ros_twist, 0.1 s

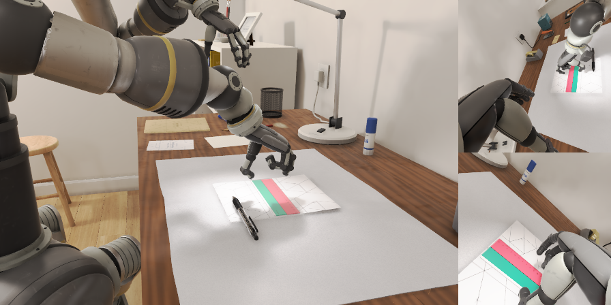R 535 263 44, -3 3 -100, 71 71 0, 38, tips 12 5 95, 13 74 96, 5 37 62, -8 34 55, -18 32 50. L 349 392 238, 0 0 -100, -100 0 0, 81, tips 13 10 103, 18 -89 104, 3 -89 105, -11 -90 102, -24 -88 86. Camera 826 -351 320, -50 81 -32, 85 53 0

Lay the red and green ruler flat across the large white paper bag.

right_twist: {linear: {x: -0.057, y: -0.062, z: 0.149}, angular: {x: 0.00, y: 0.00, z: 0.00}}
right_gripper: {position: 0.038}
right_thumb: {thumb_x: 0.000, thumb_y: 0.000, thumb_z: 0.000}
right_index: {index_x: 0.000, index_y: 0.000, index_z: 0.000}
right_middle: {middle_x: 0.000, middle_y: 0.000, middle_z: 0.000}
right_ring: {ring_x: 0.000, ring_y: 0.000, ring_z: 0.000}
right_little: {little_x: 0.000, little_y: 0.000, little_z: 0.000}
left_twist: {linear: {x: 0.000, y: 0.000, z: 0.000}, angular: {x: 0.00, y: 0.00, z: 0.00}}
left_gripper: {position: 0.081}
left_thumb: {thumb_x: 0.000, thumb_y: 0.000, thumb_z: 0.000}
left_index: {index_x: 0.000, index_y: 0.000, index_z: 0.000}
left_middle: {middle_x: 0.000, middle_y: 0.000, middle_z: 0.000}
left_ring: {ring_x: 0.000, ring_y: 0.000, ring_z: 0.000}
left_little: {little_x: 0.000, little_y: 0.000, little_z: 0.000}
